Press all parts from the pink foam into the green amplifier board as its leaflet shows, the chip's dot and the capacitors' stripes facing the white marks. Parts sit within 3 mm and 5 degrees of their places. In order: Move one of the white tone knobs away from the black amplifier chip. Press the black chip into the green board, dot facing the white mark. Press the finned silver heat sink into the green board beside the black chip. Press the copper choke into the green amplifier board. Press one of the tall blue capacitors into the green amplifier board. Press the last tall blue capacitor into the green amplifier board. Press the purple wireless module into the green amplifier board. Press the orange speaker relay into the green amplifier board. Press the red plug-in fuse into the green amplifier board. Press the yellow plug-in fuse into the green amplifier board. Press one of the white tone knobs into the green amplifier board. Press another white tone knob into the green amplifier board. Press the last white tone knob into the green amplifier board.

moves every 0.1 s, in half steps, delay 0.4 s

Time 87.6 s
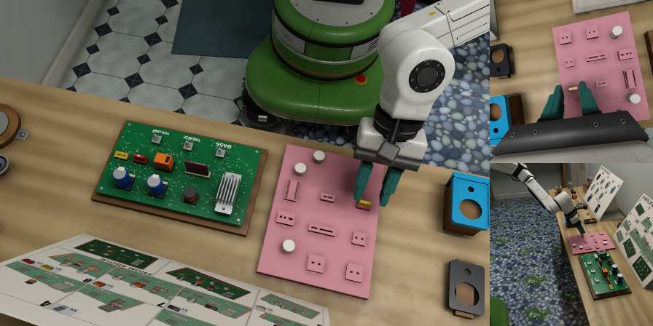C562 R551667322489589456403500525031e625583387

R497524500
R499524502e491528513
R500520500e493532520
R500512500e496528517
R500506500e498516509
Re499506504
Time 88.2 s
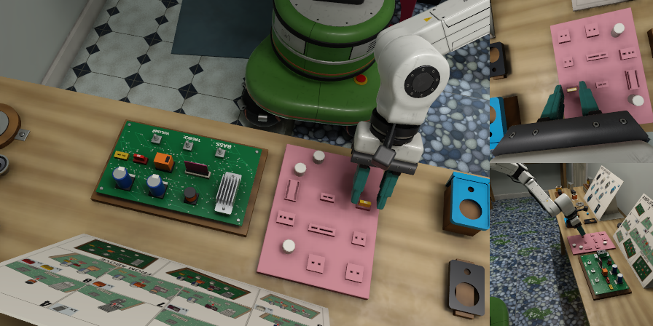C562 R550671322489589456403500525031e624587388

hold
R500498500500500500469
hold
hold
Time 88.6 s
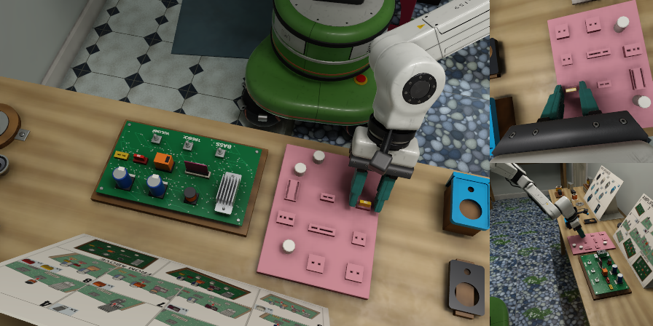C562 R550674322489589456403500525031e623591391

R500500500
hold
hold
hold
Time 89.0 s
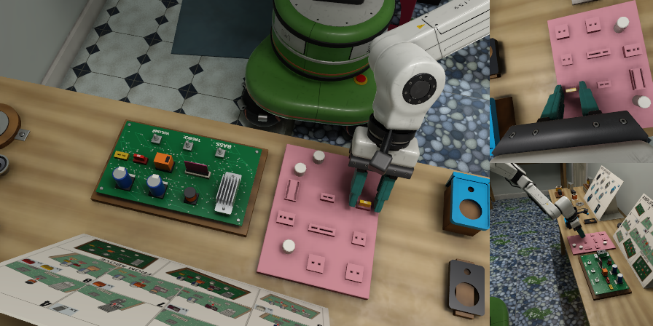C562 R550673322489589456403500525025e623590391

R500494500
R500484500
R496470502
R486460504
R464452508
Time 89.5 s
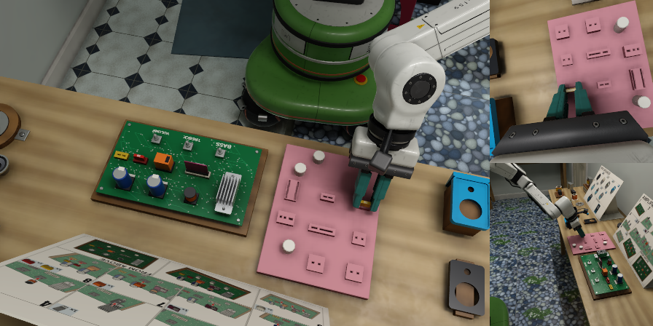C562 R550673322489589456403500525018e623590391

R441448513
R421450519e466500457
R407456523e451506450
R398466523e437516448
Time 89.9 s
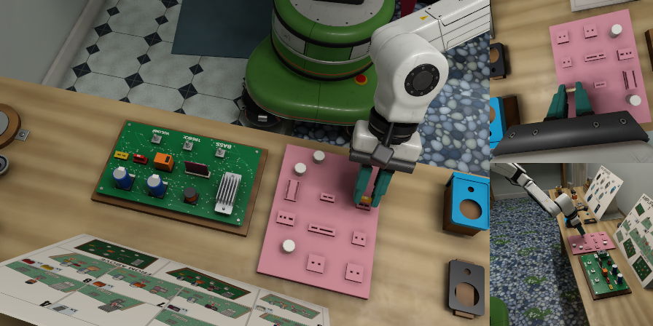C562 R548667322489589456403500525018e623588389

R395478523e428524451
R395490523e420530455
R395496523e416530459
R397498525
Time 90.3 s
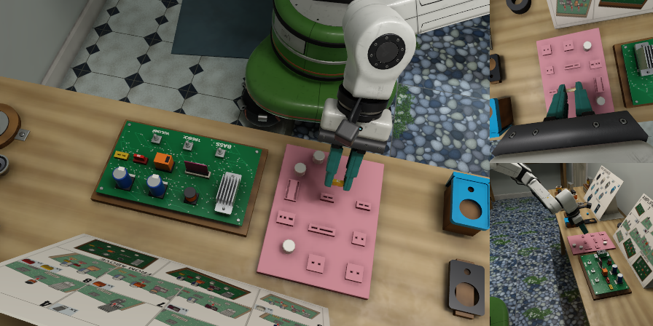C562 R531657326489589456403500525018e614589379

R397498525
R397500525
R397500525
R398502523e402512479
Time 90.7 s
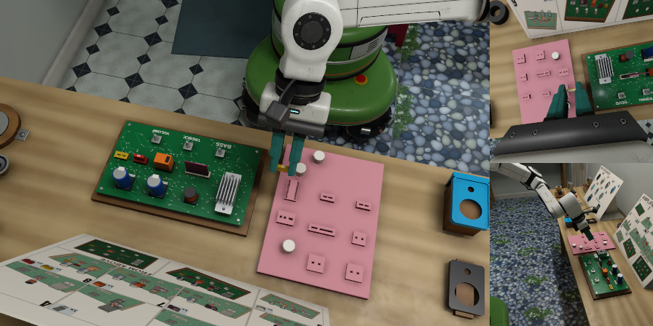C562 R509655331489589457403500525018e597595371

R395504523e399508482
R395510523
R397516525
R398522523
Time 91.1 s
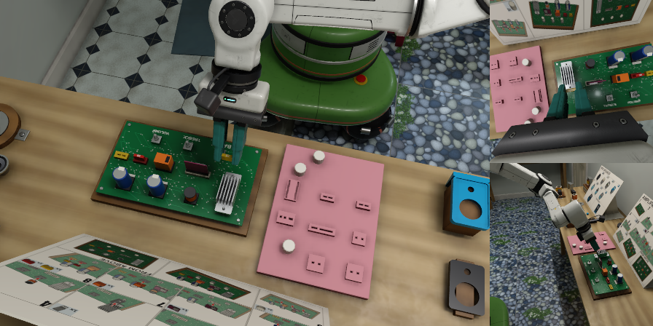C562 R487655336489589457403500525018e576599365

R400524525
R407526523
R419524520e419494512
R441522513e441484502
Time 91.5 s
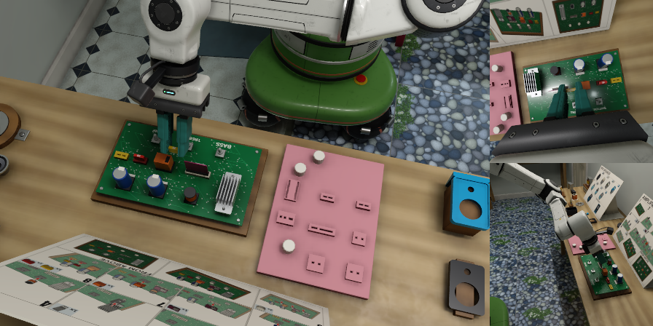C562 R466658340489589457403500525018e554601365

R465518507e463478494
R486514501e484486494
R497508500e495494496
hold
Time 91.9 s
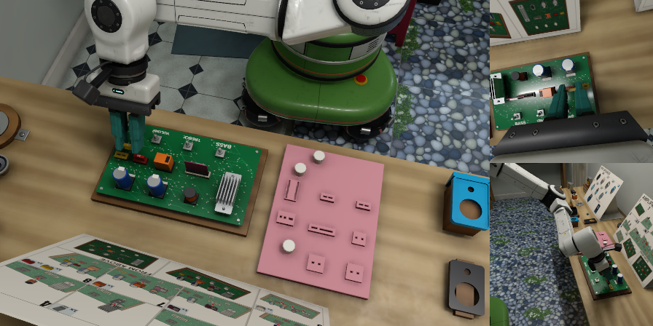C562 R447663345489589456403501525018e537600367

hold
hold
R500500500
hold
